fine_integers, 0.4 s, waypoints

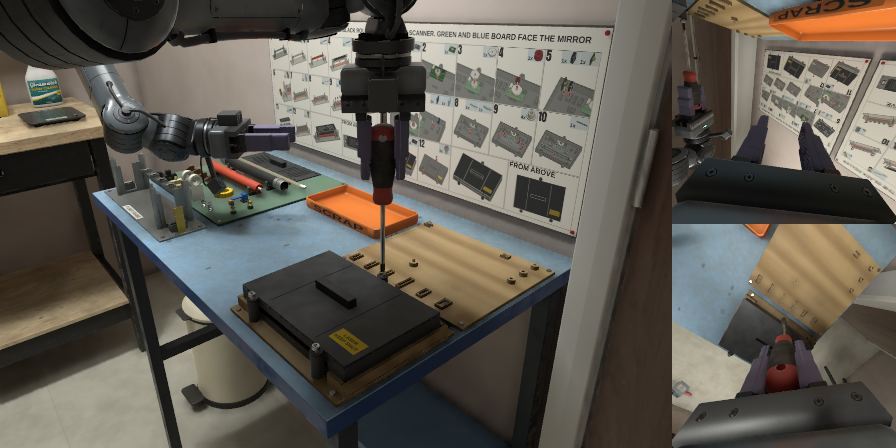R 267 -245 188, 0 0 -100, 72 -69 0, 32. L 317 53 162, 70 -71 0, 71 70 0, 44. Base. Camera -147 -679 385, 56 72 -41, 78 -62 -3
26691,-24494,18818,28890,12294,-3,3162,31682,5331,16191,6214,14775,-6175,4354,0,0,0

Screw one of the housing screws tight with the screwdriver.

26626,-24379,19313,30993,5175,85,11,31688,5364,16199,6221,14770,-6180,4354,0,-4,0
